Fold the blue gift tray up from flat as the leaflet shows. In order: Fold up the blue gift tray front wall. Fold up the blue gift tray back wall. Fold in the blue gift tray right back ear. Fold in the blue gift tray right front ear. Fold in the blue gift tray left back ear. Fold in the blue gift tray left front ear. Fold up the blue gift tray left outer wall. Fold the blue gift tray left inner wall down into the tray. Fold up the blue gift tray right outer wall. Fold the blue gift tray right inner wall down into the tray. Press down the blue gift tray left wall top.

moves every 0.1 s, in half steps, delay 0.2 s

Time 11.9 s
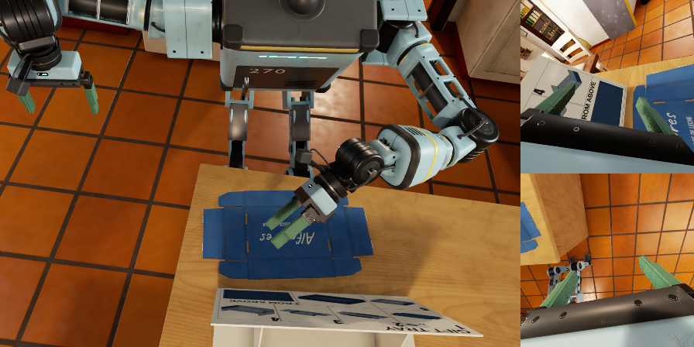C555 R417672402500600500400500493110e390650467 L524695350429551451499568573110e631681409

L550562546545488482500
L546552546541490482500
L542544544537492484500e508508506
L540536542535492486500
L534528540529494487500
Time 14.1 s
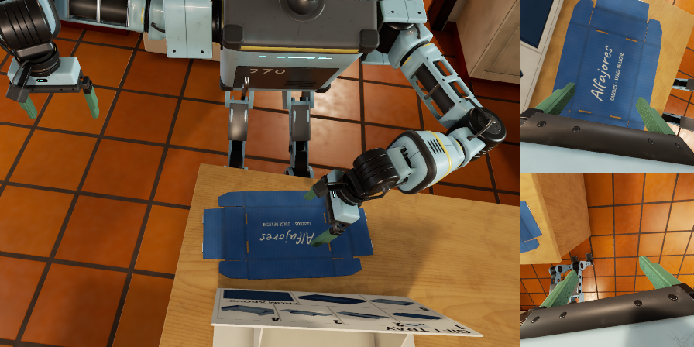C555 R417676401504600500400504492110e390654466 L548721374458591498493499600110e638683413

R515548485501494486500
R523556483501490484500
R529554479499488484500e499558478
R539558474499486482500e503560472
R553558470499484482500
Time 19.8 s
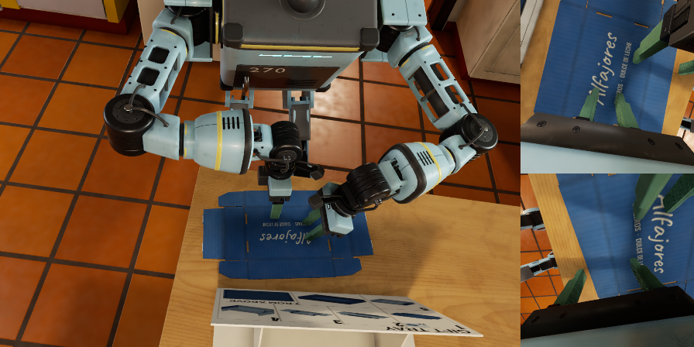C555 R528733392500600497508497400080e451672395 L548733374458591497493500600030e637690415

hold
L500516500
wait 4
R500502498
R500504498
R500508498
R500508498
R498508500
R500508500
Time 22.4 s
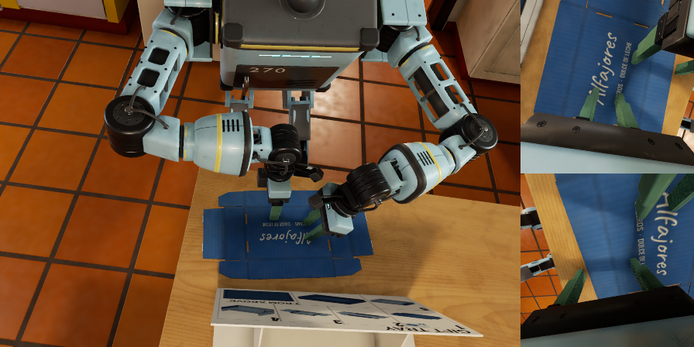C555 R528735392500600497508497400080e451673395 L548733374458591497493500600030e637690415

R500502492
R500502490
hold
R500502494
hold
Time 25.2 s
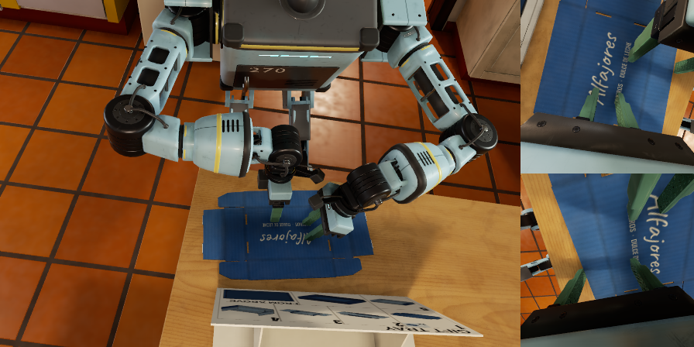C555 R528733390500600497508497400080e451673395 L548733374458590497493500600030e637690415

R500490492
R500490490
R500492490
R500494490
R500496492
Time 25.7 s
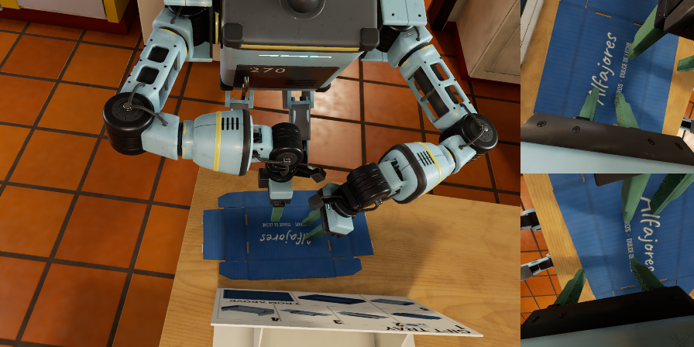C555 R528730388500600497508497400080e451671395 L548733374458590497493500600030e637690415

hold
R500500498
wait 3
R500500496 L500522502
R500500494
L500524502
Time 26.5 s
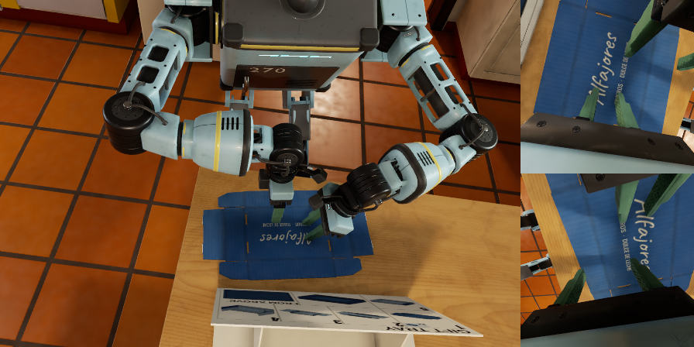C555 R528729387500600497508497400080e451671395 L548733374458590497493500600030e637690415

R500502496
R500502496 L500526502
R500502494
hold
R500502496
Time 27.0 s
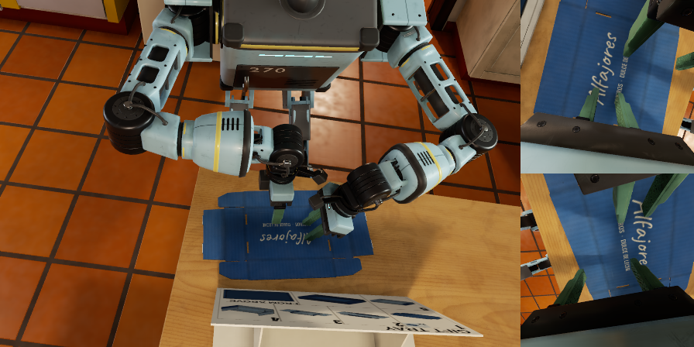C555 R529729386500600497508497400080e452671395 L548733374457590497493500600030e637691415

R500502496
R500500494
hold
R500500496
R500504500
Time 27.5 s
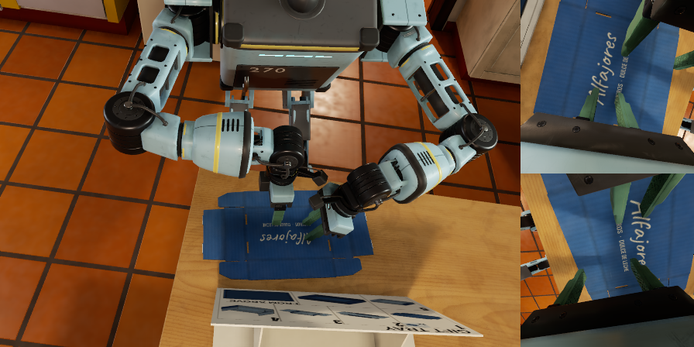C555 R529729386500600497508497400080e452671395 L548733374457590497493500600030e637691415

R502504504
R502506510500502500500
R501508516
R501512518
R503514516
R504516510
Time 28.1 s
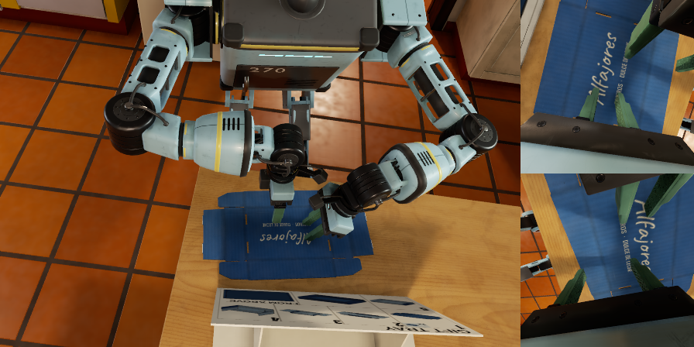C555 R529730388500600496507496400080e452671395 L548733374457590497493500600030e637691415

R504516506
R504514504
R502512502
R500508500
R500504498
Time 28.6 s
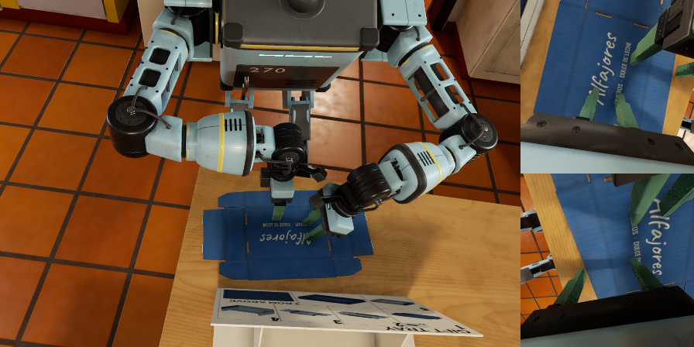C555 R530733391500600496507496400080e452673395 L548733374457590497493500600030e637691415

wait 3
R500502498
R500502496
hold
hold
R500502498
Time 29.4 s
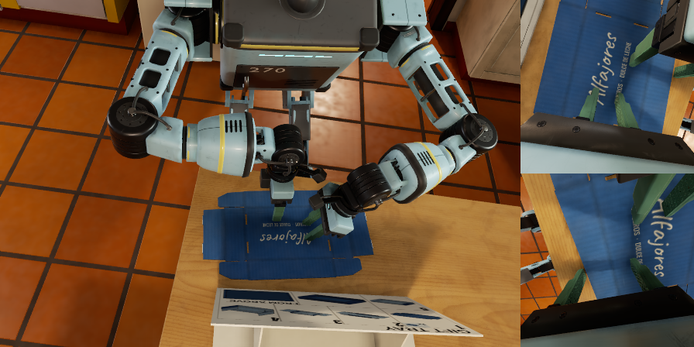C555 R530734391500600496507496400080e453674395 L548733374457590497493500600030e637691415

hold
hold
R500502498
hold
R500504498
hold
hold
R500502498
R500504498
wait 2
R500504498498502500500
hold
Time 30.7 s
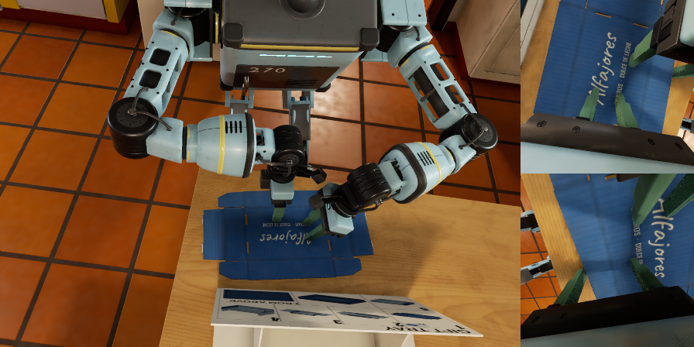C555 R530735391500600497507497400080e453674395 L548733374457590497493500600030e637691415

hold
R500504496500500500500
hold
R500504494
R500504492
hold
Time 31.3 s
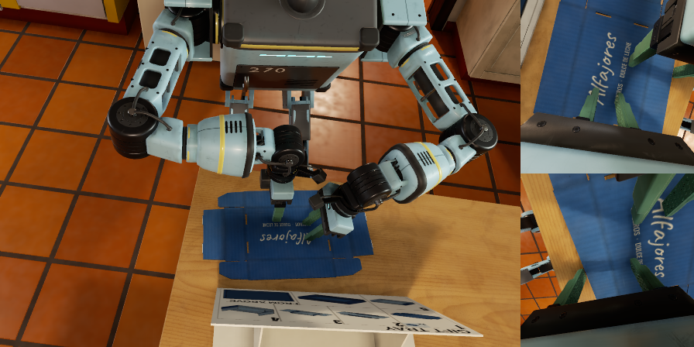C555 R530735391500600496507496400080e453674395 L548733374457590497493500600030e637691415

R500504490
hold
hold
hold
hold
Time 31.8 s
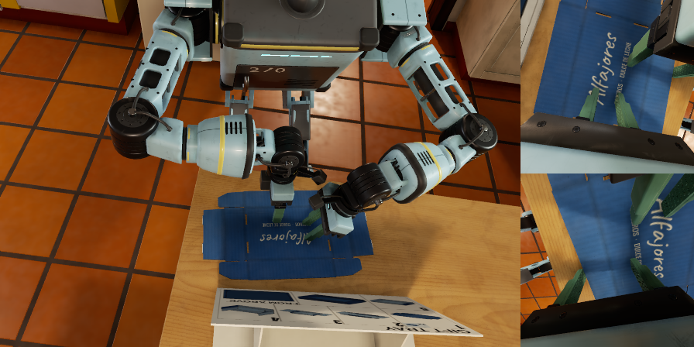C555 R530735391500600497507497400081e453674395 L548733374457590497493500600030e637691415

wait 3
R500504490
hold
R498500490
R498498490
R500496490
R500492490
R500490490
R500488490
R500488490
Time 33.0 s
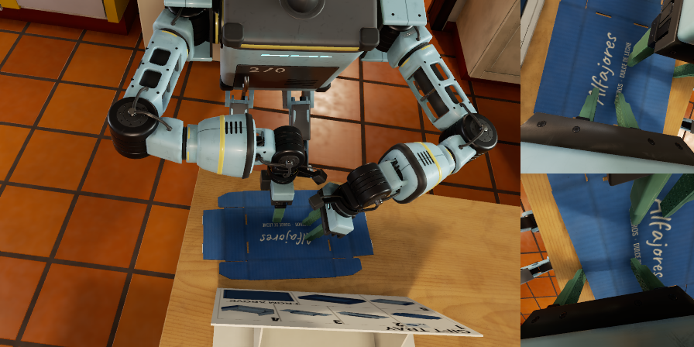C555 R530734390500600497507497400081e453674395 L548733374457590496493500600030e637691415

R501488488
R501488488
R501490488
hold
hold
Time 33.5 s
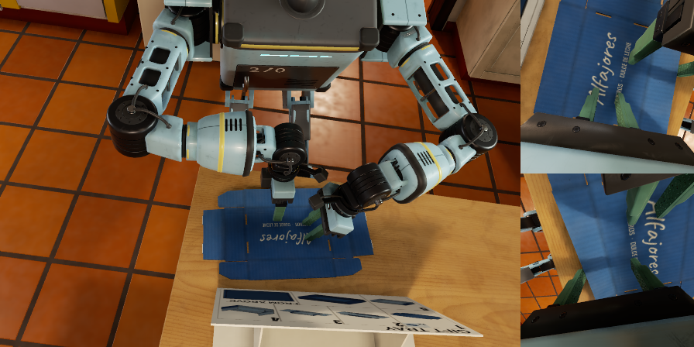C555 R530731390500600497507497400081e453673395 L548733374457590496493500600030e637691415

hold
R500496490
R501494488
R501492486
R499490484
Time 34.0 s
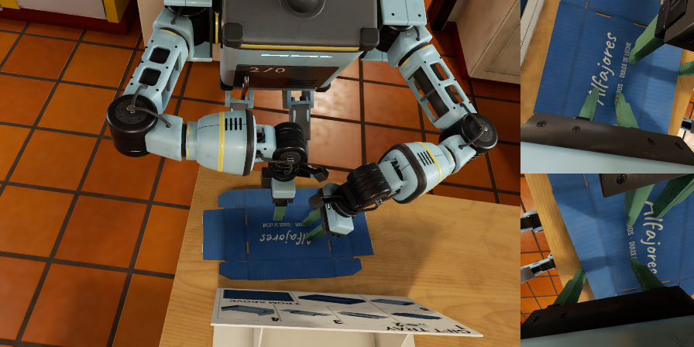C555 R530731390500600497507497400081e453672395 L548733374457590496493500600030e637691415

R499488482
R499488482
R499488482
R499490482
R499492480
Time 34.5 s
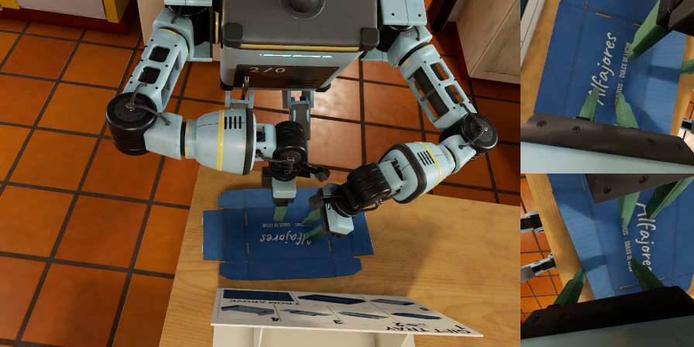C555 R530728388500600497507497400081e453671395 L548733374457590496493501600030e637691415

R499494480
R501496480
R501498480
hold
hold
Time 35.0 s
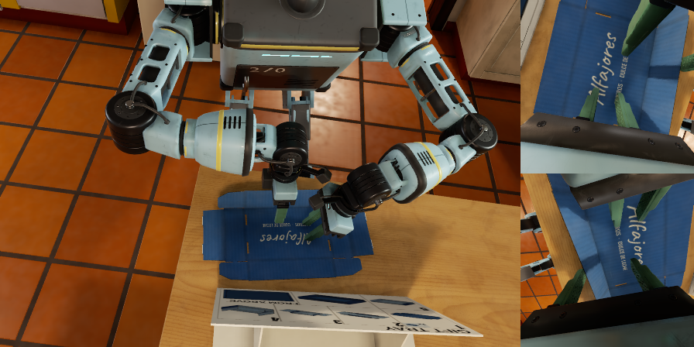C555 R530725385500600497507497400081e453670394 L548733374457590496493501600030e637691415

R498502494
hold
hold
R500502492
R501504488
R501506486
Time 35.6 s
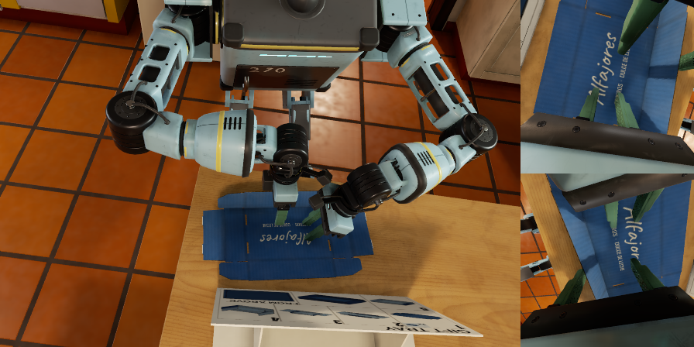C555 R530725384500600497507496400080e453670394 L548733374457590496493500600030e637691415

R501510484
R501510482
R501508482
R501506482
R501506484
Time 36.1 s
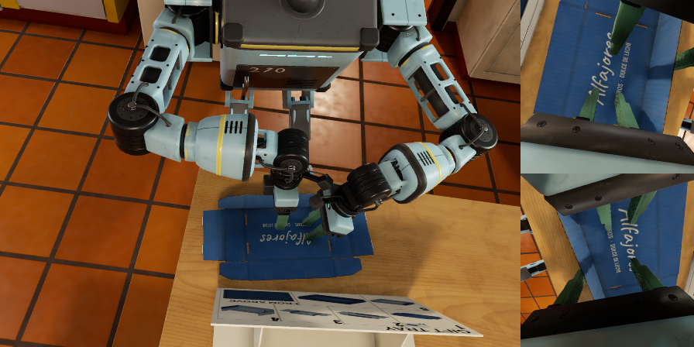C555 R531726381500600496507496400080e454670394 L548733374457590496493500600030e637691415

R501506486
R501506484
R499506484
R499506486
R499504488
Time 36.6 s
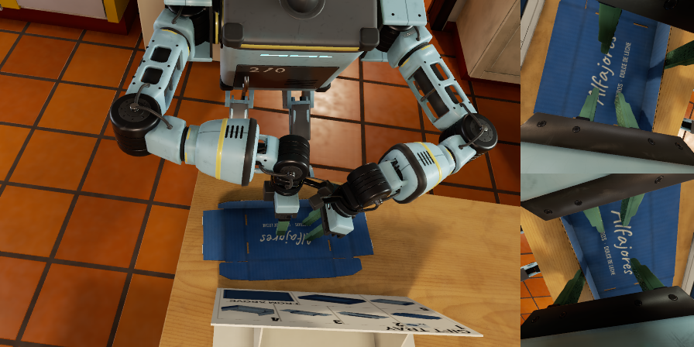C555 R531727378500600496506496400080e455671394 L548733374457590496493501600030e637691415

R500504490
hold
hold
hold
R500500498
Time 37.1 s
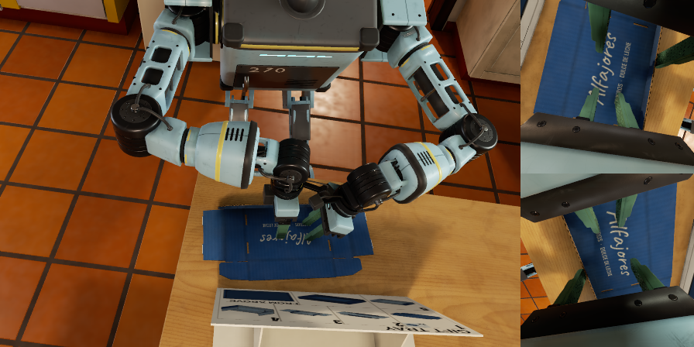C555 R531728376500600496506496400080e455671394 L548733374457590496493500600030e637691415

R500498502
R500496506e498490500
R500494508
R500492510
R502492510
R502494508
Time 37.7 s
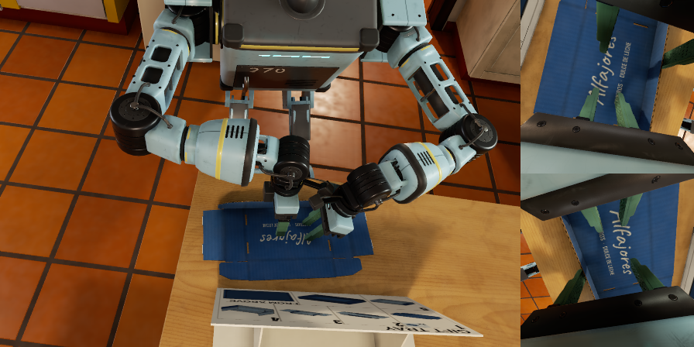C555 R531727378500600496506496400080e455670394 L548733374457590496493500600030e637691415

R500496504
R500498502
hold
hold
hold
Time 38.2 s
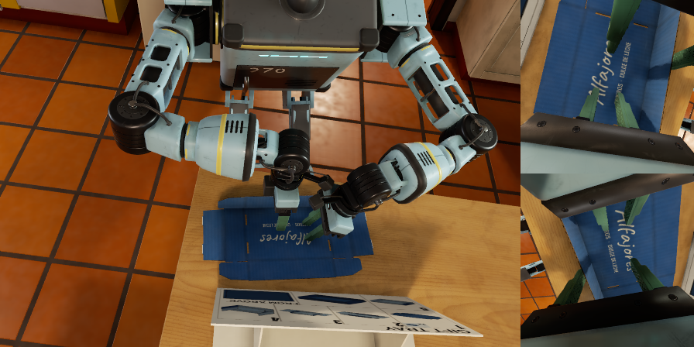C555 R531725380500600496506496400080e454669394 L548733374457590496493500600030e637691415

hold
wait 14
R498502492
R499502486
R499502482
R499504480
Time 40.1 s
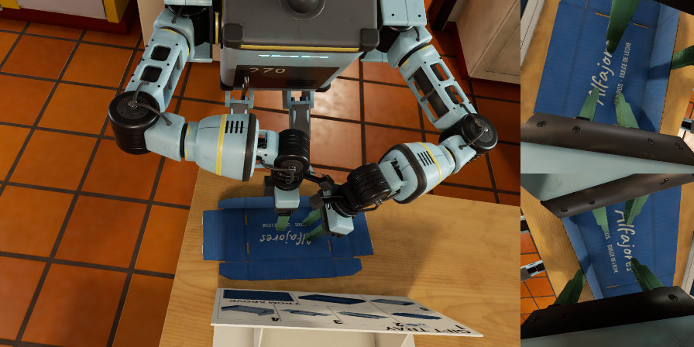C555 R531725380500600496506496400080e454669394 L548733374457590496493500600030e637691415

R499506478
R499508480
R499510484
R499512486
R501512486
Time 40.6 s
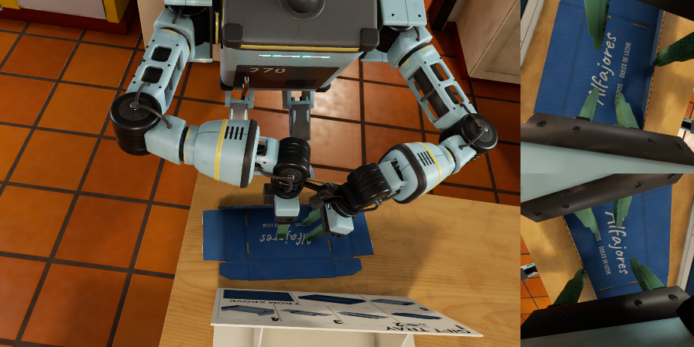C555 R531726375500600496506496400080e455670394 L548733374457590496493500600030e637691415

R501512486
R500510490
R500508492
hold
hold
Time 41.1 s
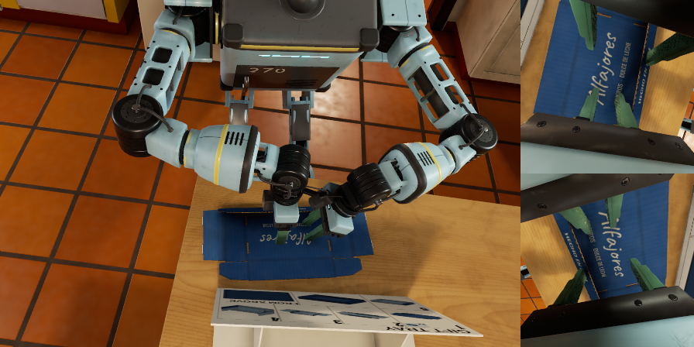C555 R531728373500600496506496400080e456671394 L548733374457590496493500600030e637691415

hold
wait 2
R500500502
R500496506
R499490512
R499488516
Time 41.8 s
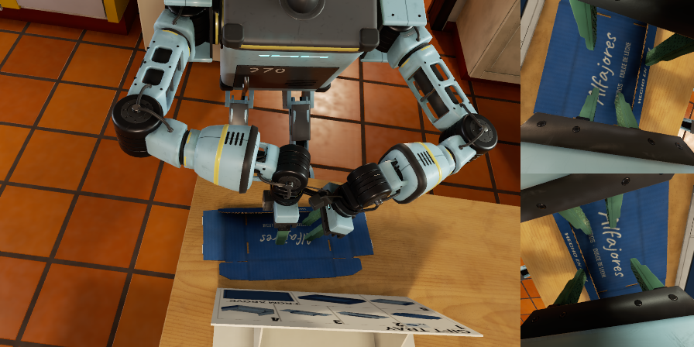C555 R531728373500600496506496400080e456671394 L548733374457590496493500600030e637691415

R499486516
R499488516
R499486516
R499486518e494484502
R499488514
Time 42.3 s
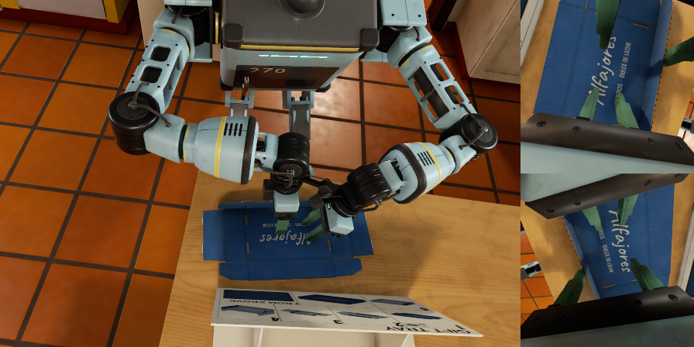C555 R530725378500600496506496400080e454670394 L548733374457590496493500600030e637691415

R500494510
hold
R500500500
hold
hold
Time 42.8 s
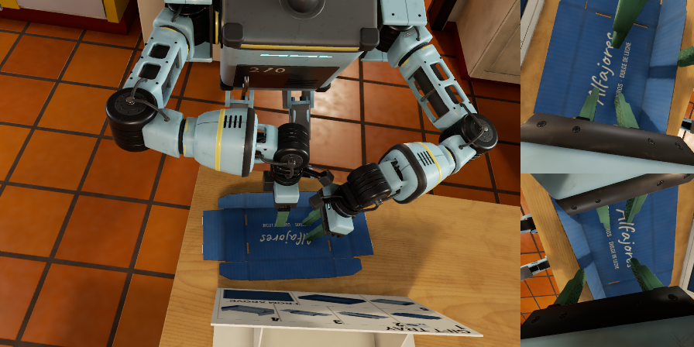C555 R530722381500600496506496400080e454667394 L548733374457590497493500600030e637691415

R503502488
R503502474
R504504458
R504506446
R505506444
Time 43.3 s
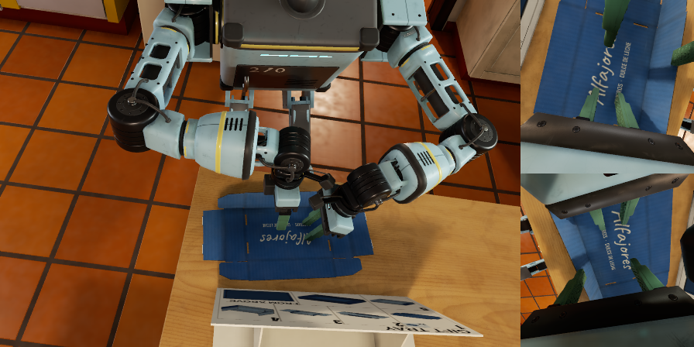C555 R531722378500600496506496400080e454668394 L548733374457590496493500600030e637691415

R504506448
R502508450502500500500
R502512450504500500500
R502518452506498500500
R504524454508498498500
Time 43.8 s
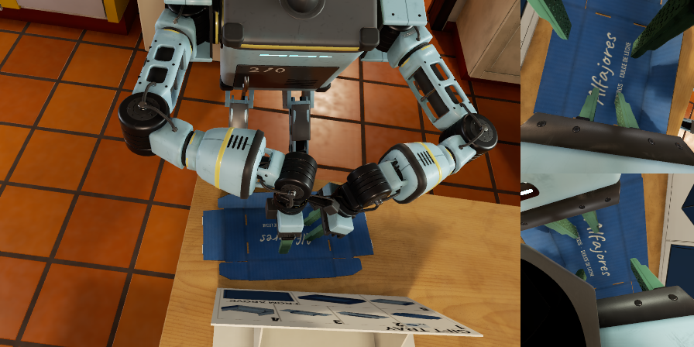C555 R532724364500600497506497400080e459669393 L548733374457590496493500600030e637691415

R504526462506500498500
R503524470504500500500
R501522476e518502499
R501522482
R501522486
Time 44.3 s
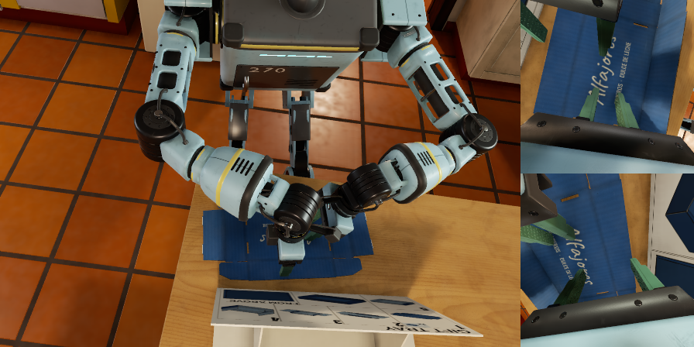C555 R533730354500600503507503400080e466673393 L548733374457590497493500600030e637691415

R500522490
R500518492
R500512494
R500508498
hold
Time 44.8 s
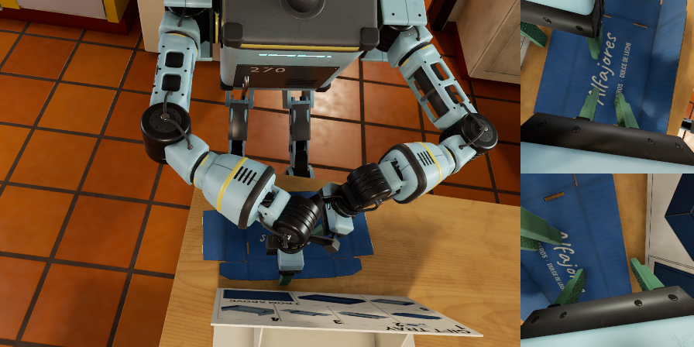C555 R533735352500600503507503400080e469674393 L548733374457590497493500600030e637690415

hold
hold
hold
hold
R500504498
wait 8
R498504500
hold
R498504502
R498504504
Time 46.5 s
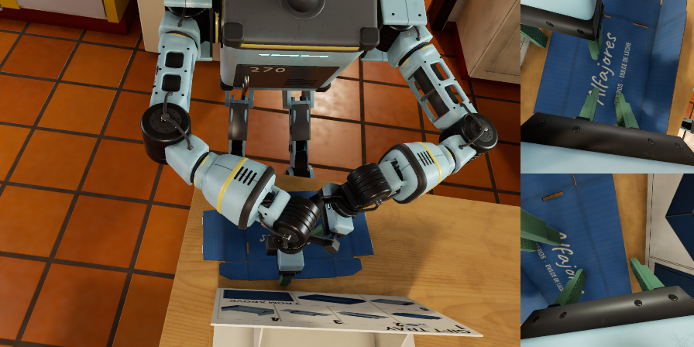C555 R533735352500600502507502400080e469675393 L548733374457590496493500600030e637690415

R498504506
R498504506
R500504506
R500504506
hold
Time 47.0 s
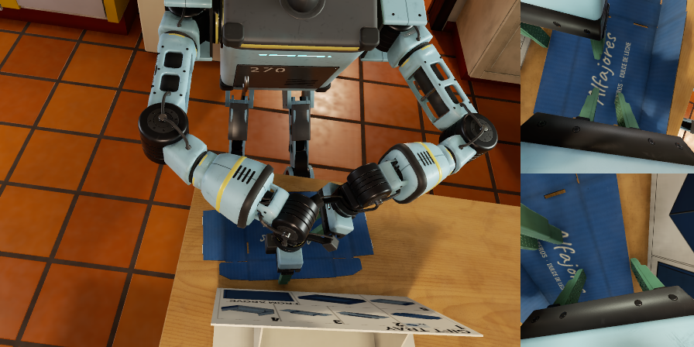C555 R533735353500600502508502400080e467675393 L548733374457590497493500600030e637690415

hold
R502504504
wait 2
R502502506
hold
R502500506
R502498504
R502496504
R502494504
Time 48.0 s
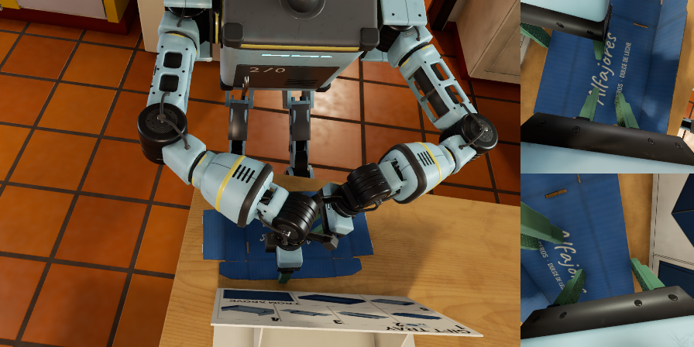C555 R532735353500600502507502400081e467675393 L548733374457590497493500600030e637690415

R504492506
R504490506
R500488502
R498488500
R498490500
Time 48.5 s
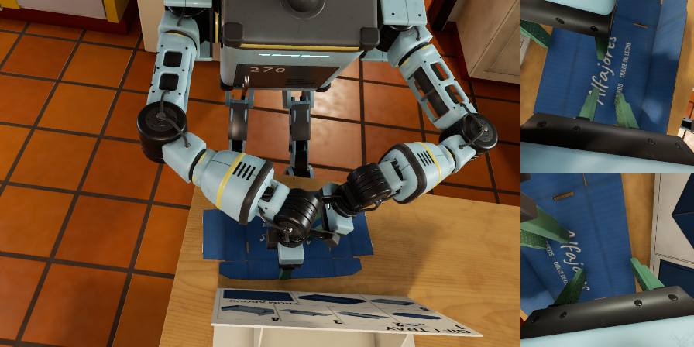C555 R533733355500600503507503400080e467674393 L548733374457590497493500600030e637690415

R500488500
R500488504
R500490506
R500492508
R500490508
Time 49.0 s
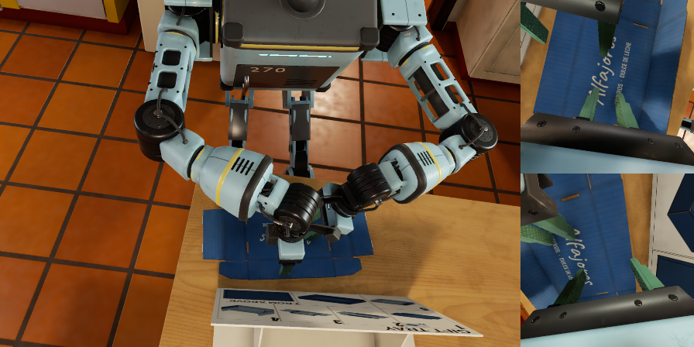C555 R533729356500600503507503400080e466672393 L548733374457590497493500600030e637690415

R500490508
R498492508
R498494510
R500494508
hold
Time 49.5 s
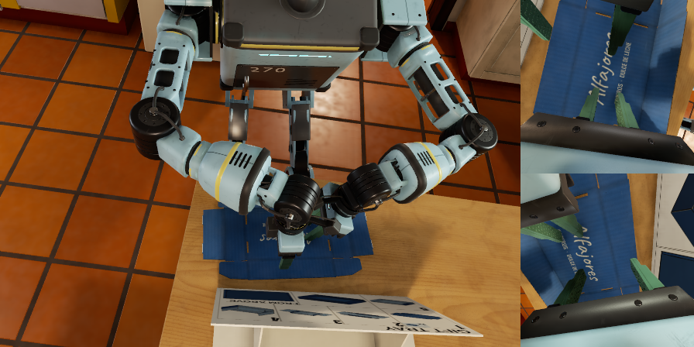C555 R532726358500600503507503400080e464671393 L548733374457590497493500600030e637690415

R500500500
hold
hold
R500506492
R501510484
R503514476
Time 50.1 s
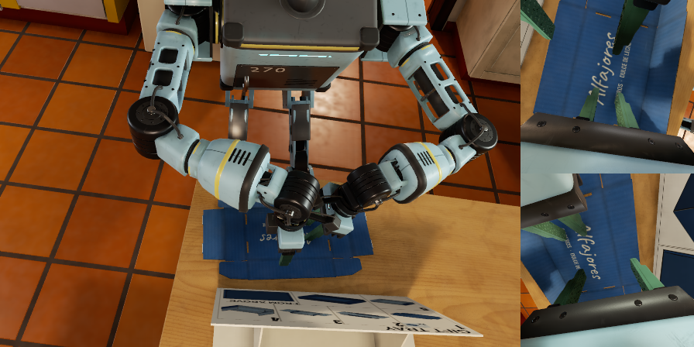C555 R532726359500600503507503400080e463671393 L548733374457590497493500600030e637690415

R503518472
R501520476
R501520482
R501518486
R500518490
